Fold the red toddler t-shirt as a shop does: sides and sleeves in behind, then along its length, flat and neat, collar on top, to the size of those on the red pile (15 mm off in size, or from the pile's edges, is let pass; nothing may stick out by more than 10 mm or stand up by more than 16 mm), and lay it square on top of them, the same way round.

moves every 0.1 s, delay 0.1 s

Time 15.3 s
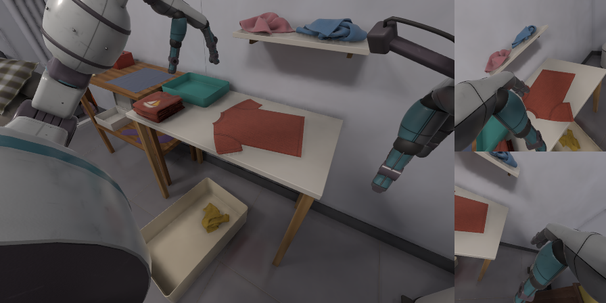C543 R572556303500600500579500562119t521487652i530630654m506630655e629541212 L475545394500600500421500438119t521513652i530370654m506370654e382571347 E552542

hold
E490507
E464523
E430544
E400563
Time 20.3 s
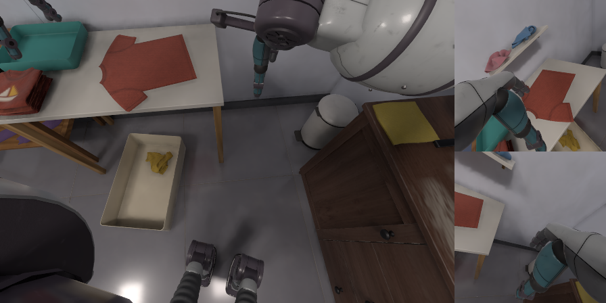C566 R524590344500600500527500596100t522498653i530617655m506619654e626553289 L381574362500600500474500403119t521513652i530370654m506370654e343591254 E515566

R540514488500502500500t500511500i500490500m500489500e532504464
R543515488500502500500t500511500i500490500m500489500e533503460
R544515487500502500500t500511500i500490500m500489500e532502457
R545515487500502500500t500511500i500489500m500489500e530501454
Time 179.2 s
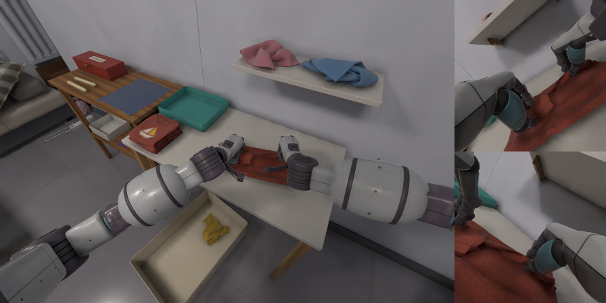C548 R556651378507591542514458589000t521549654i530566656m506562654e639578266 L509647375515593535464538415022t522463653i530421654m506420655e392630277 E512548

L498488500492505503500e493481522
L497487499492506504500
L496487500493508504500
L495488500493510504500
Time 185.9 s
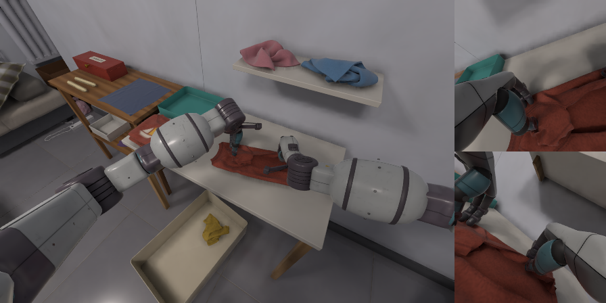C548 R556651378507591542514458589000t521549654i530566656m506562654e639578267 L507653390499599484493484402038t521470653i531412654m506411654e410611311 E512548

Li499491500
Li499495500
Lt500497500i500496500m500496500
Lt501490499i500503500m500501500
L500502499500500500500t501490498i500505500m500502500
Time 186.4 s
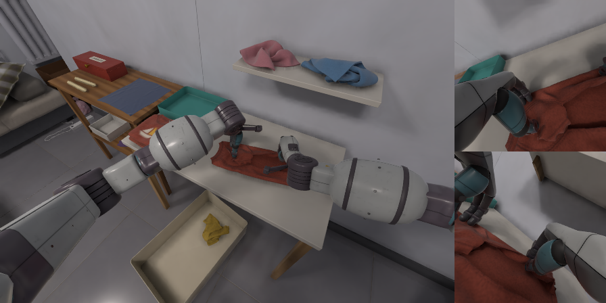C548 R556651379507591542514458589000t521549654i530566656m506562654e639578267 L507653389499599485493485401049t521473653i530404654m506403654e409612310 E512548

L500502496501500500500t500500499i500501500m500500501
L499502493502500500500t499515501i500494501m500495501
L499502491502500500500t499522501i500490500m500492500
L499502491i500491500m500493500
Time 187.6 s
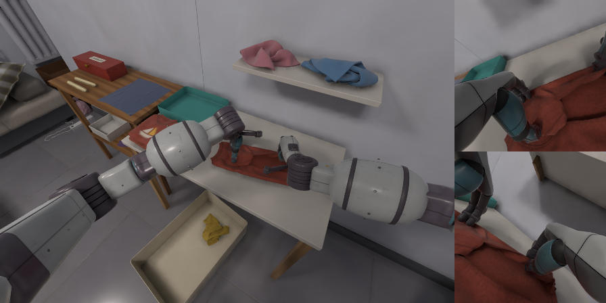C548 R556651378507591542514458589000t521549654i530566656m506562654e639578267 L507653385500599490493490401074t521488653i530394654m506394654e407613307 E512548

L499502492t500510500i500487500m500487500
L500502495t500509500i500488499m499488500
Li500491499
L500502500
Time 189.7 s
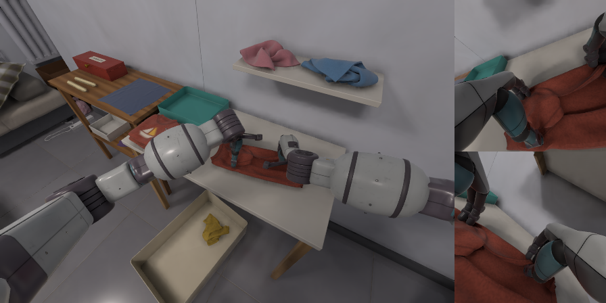C548 R556651377506594533518467593014t522540653i530575655m506576655e639575269 L507653383500600491493491401096t521501653i530385655m506384654e405614306 E512548

R500499498491502502500
R500499498491502502500
R500499499492503502500e498490508
R501500498492503502500
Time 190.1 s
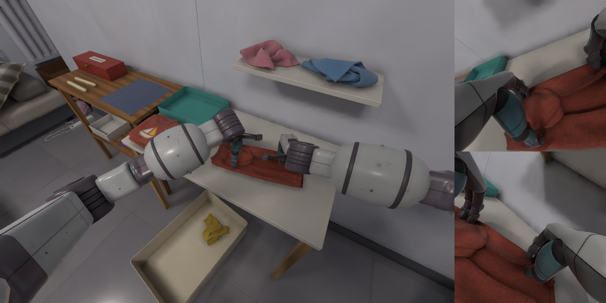C548 R556651376504598521521479595014t522541653i530575655m506576655e638572271 L507653383499600491493491401096t521501653i530384655m506384655e405614306 E512548

R501500498491503502500
R501500498491502502500 Li500499500
R500501499492502502500
R501502498492503502500 Lm500501500
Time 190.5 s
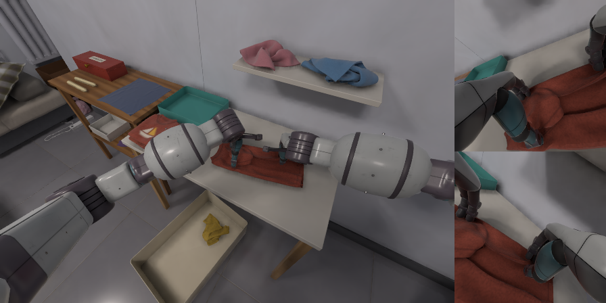C548 R556650374502600509525491596014t522541653i530575655m506576655e637569274 L507653383499600491493491401096t521501653i530384655m506384655e405614306 E512548

R503501497492503502500
R506500496493502502500
R510500496494501502500
R515500496495501501500e506492495
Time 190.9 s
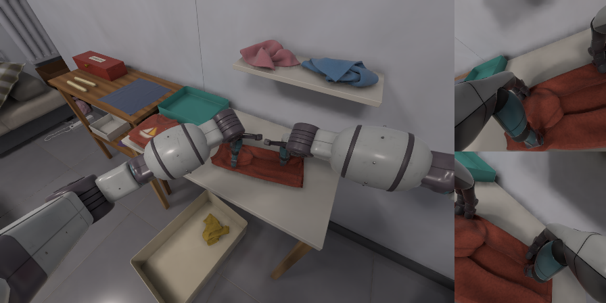C548 R557651373499600498529502596014t522541653i530575655m506576655e637568275 L507653383500600491493491401096t521501653i530384655m506384655e405614306 E512548

R518500496e508492493 Lm499500500
R518499496499500500500
R518501495
R518500496
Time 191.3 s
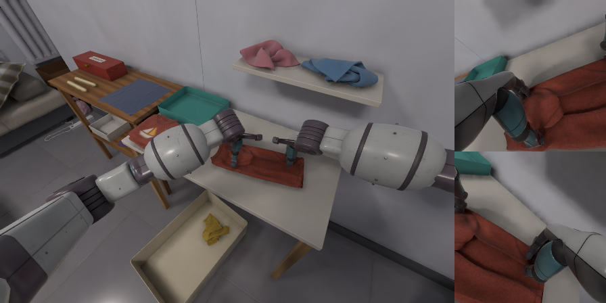C548 R564651371498600494529507595014t522541653i530575655m506576655e640565272 L507653383500600491493491401097t521501653i530383655m505384654e405614306 E512548

R513501496
R507501498 Li500500499
Lm500501500
hold
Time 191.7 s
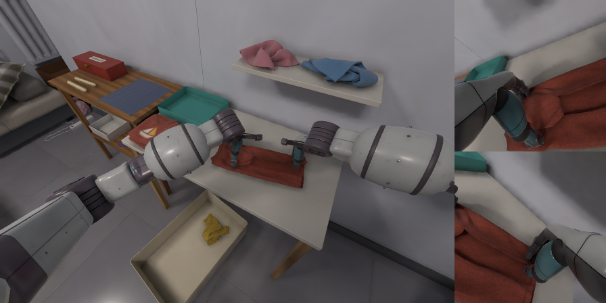C548 R569651369498600494529507595014t522541653i530575655m506575655e643565268 L507653383500600491493491401097t521501653i530384655m505384654e405614306 E512548

Li500501500m501500500
Lm501500501
R503500499 Li500501501
R507500498
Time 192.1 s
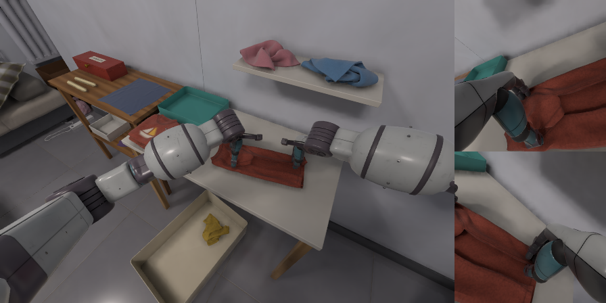C548 R569651369498600494529507595014t522541653i530575655m506575655e643565268 L507653383499600491493491401096t521501653i530384654m506384654e405614306 E512548

R510500497
R511500496
R510500496
R509500496e505495494
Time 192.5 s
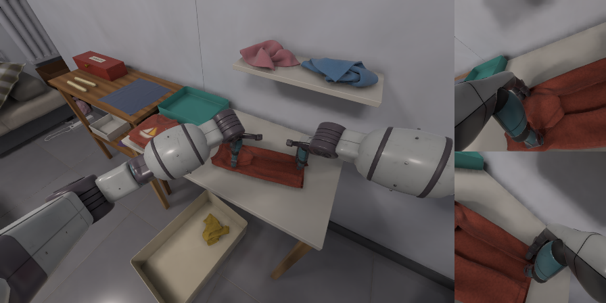C548 R573651368498600493529507595014t522541653i530575655m506575655e645565265 L507653383499600491493491401096t521501653i530384655m506384655e405614306 E512548

R509500497
R510500497
R510501495
R510500495 Lm499500500
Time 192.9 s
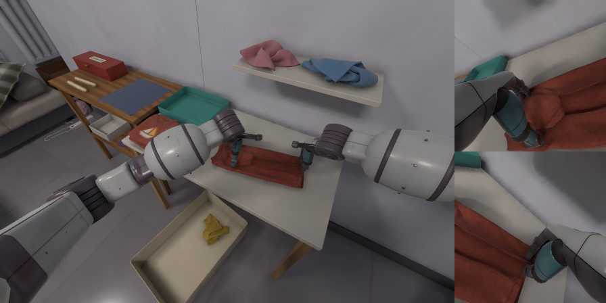C548 R577651366498600494529507595014t522541653i530575655m506575655e647563263 L507653383500600491493491401096t521501653i530384655m506384655e405614306 E512548

R510500496
R510501496 Li500499500
R510501496
R510500496
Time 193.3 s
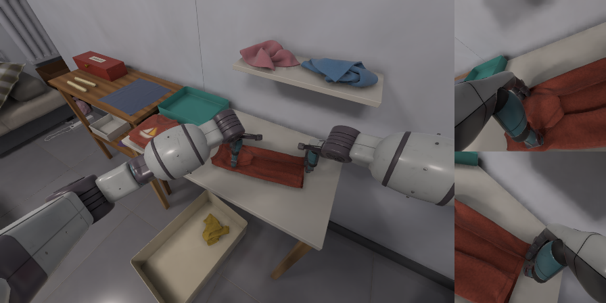C548 R581651364498600494529507595014t522541653i530575655m506575655e649563259 L507653383500600491493491401096t521501653i530384655m505384655e405614306 E512548

R510499497
R510499496
R510499496 Lm501500500
R509499496e505495493
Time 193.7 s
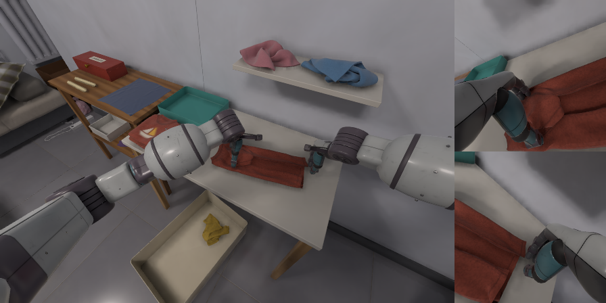C548 R585651363498600494529507595014t522541653i530575655m506575655e651562256 L507653383500600491493491401097t521501653i530383655m505384655e405614306 E512548

R506500498e503495497 Li500501500
R503500500
hold
hold
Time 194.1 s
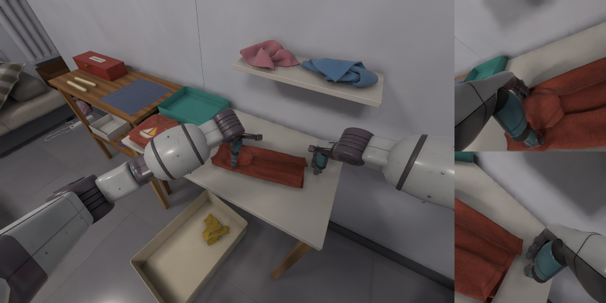C548 R588651362498600494529507595014t522541653i530575655m506575655e653561254 L507653383500600491493491401096t521501653i530384655m506384654e405614306 E512548

L500496499
L500489499
L500484500e499492506
L500482500500501500500
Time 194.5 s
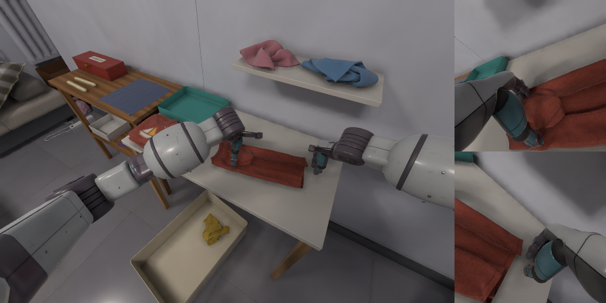C548 R588651362498600493529507595014t522541653i530575655m506575655e653561254 L507650382500600491493491401096t521501653i530384655m506384654e405614306 E512548

L500483500501503500500
L500487500501504500500
L500493501500503500500
L500497500
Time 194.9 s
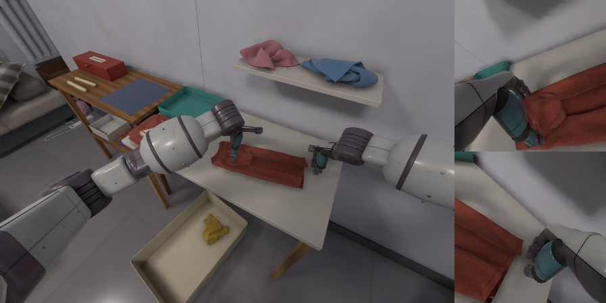C548 R588651362498600493529507595014t522541653i530575655m506575655e653561254 L507644383499600492489492401096t521501653i530384655m506384654e404611308 E512548

L500500500
hold
L500500500500501500500t500497500i500501500m499502500
L498496500501505500500t500493500i500505500m499505500
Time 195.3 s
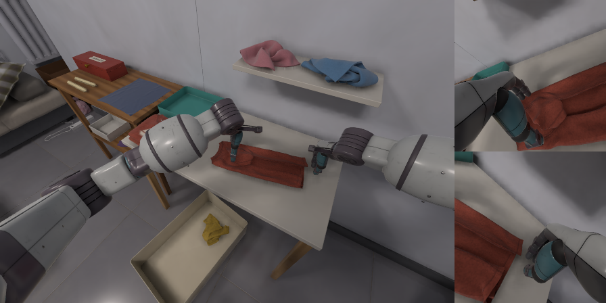C548 R588651362498600493529507595014t522541653i530575655m506575655e653561254 L507644383499600491489491401096t521501653i530384655m506384654e404610308 E512548

L496492501502510499500t500490500i500508500m500508500
L494491501502513499500t500489500i500510500m500510500
L492492502502514499500t500489500i500510500m500511500
L490492503502515499500t500489500i500511500m500511500
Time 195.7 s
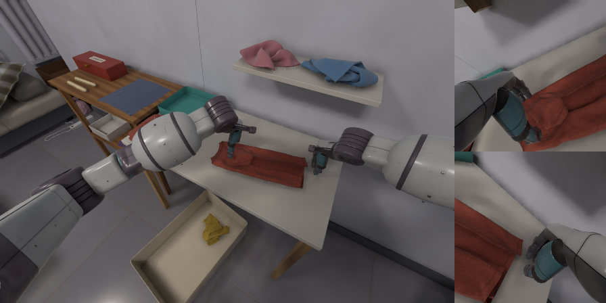C548 R588651362498600494529507595014t522541653i530575655m506575655e653561254 L505641383498600494474494404075t521489653i530394655m506394655e400608308 E512548

L488492503502515498500t500490500i500511500m500511500
L488493503502515498500t500497500i500502500m500501500
L487495503502516499500t501487499i500508499m500504499e478486497
L487496503502516499500t500501500i500503500m500503500
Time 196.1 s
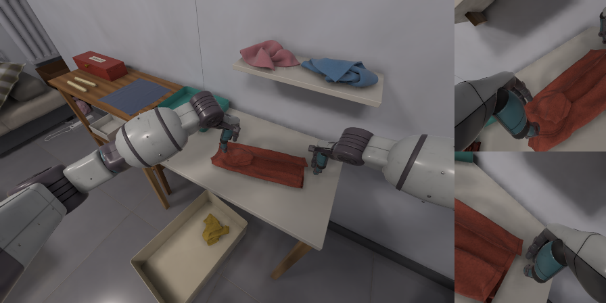C548 R588651362498600494529507595014t522541653i530575655m506575655e653561254 L501638384499600498453498412056t521480653i530404655m506403655e391604306 E512548

L487496503502515498500t500499500
L488496503501515498500t500492499i500506499m500504499
L488496504500515499500t500500501i500499500m500501500
L489497504499515500500i500498500m500499500
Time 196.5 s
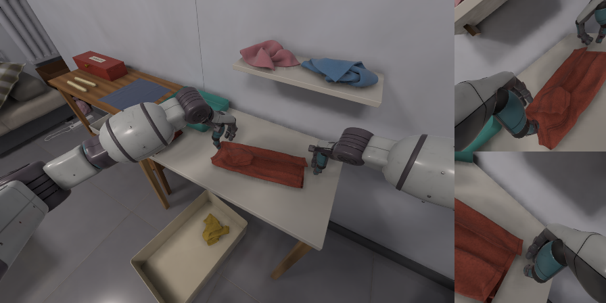C548 R588651362498600494529507595014t522541653i530575655m506575655e653561254 L495636386500600501434501424042t522472652i530411654m506408654e383599305 E512548

L489498503499515500500t500506501
L489497503499514500500
L489497504500513500500
L490498504500512499500
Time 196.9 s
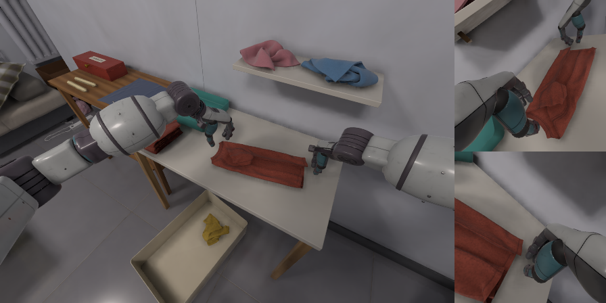C548 R588651362498600494529507595014t522541653i530575655m506575655e653561254 L491634387500600500420500440050t521477654i530407654m506406654e379595305 E512548

L490499503499511500500
L491499503499511500500
L492500503500510500500
L493500502500508500500
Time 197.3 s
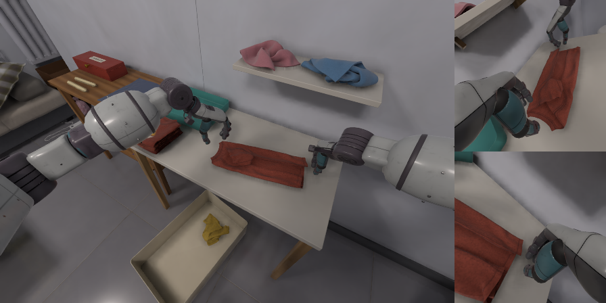C548 R588651362498600494529507595014t522541653i530575655m506575655e653561254 L487634389500600500411500454050t521478654i530407654m506406654e378592306 E512548

L494499502500506500500
hold
hold
hold
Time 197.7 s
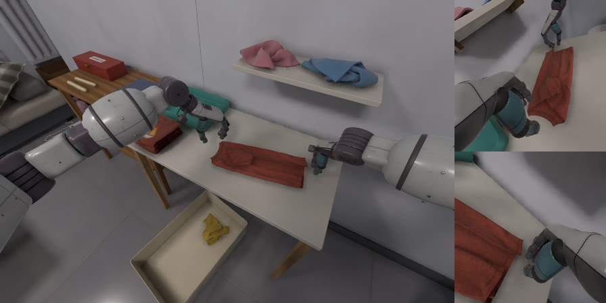C548 R588651362498600493529507595014t522541653i530575655m506575655e653561254 L485634389500600501408500461050t521478654i530407654m506406654e377591306 E512548

hold
R498497500500501500500t500501500i500498500m500498500 L501501500500503500500t500496499i500501500m500501500
R496493499t500504500i500495500m500495500 L503503499500505499500t500493499i500504500m500504500
R493490500501502500500t500504500m500495500 L504504499500507499500t500494500
R493489500501503500500t500504500i500496500 L505504499500508499500i500504500m500504500
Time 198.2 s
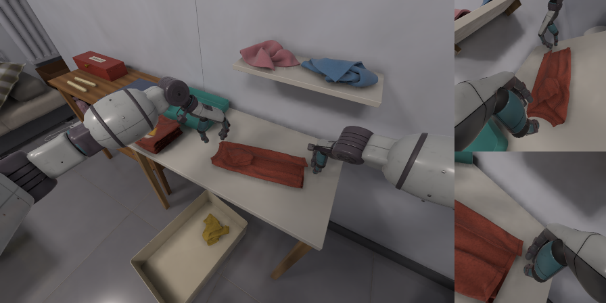C548 R587649362498600494530507595009t522543653i530572655m506572655e653560254 L486635389501600501406501465043t521473653i530409654m506409654e378592306 E512548

R491489500501503499500t500503499i500498499m500499499 L505504500500509498500t500497500i500504500m500504500e506500505
R490490500502503499500t501509498i500494498m500497499 L506505499499510498500t500496500i500504500m500504500
R488492500502503499500t500499500i499500500m501500500 L506506499500511498500i500504500m500504500
R487495501501503500500t500503500i500498500m500499500 L507506499500512498500t500497500i500504500m500504500
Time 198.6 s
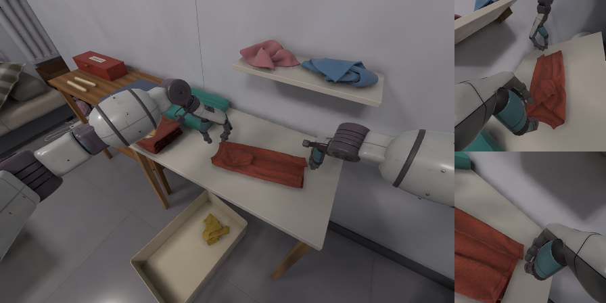C548 R583644362499600496535504594000t522549652i530567653m506569654e652560256 L488636389503600500402503478034t522469653i530414654m506414654e381592308 E512548

R485497501501503500500t500507498i500495499m500497499 L507506499500512498500t500496500i500504500m500504500
R484498502501504499500t501510497i500493498 L508506499500512498500i500504500m500504500
R484498502501504499500t499496501i500503501m500501501e491501514 L508506499500512498500t500496500i500504500m500504500
R484499502501504499500m500503501 L507506500500512498500t499496500i500504500m500504500
